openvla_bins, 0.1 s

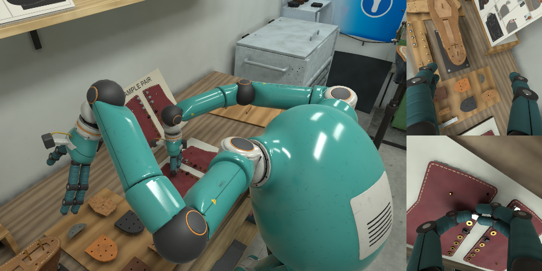R -104 125 1131, 0 81 58, 4 -58 81, 7, tips 0 -13 129, 12 10 130, -12 12 130. L -319 105 678, -54 77 33, -55 -63 55, 126, tips 0 75 145, 12 -74 147, -12 -74 147. Base. Camera 1611, 0 -81 -58

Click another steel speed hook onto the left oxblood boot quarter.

128 128 128 128 128 128 19 128 125 129 128 129 128 128 131 129 128 128 128 128 128 128 255 128 128 128 128 128 128 128 128 128 128 128 128
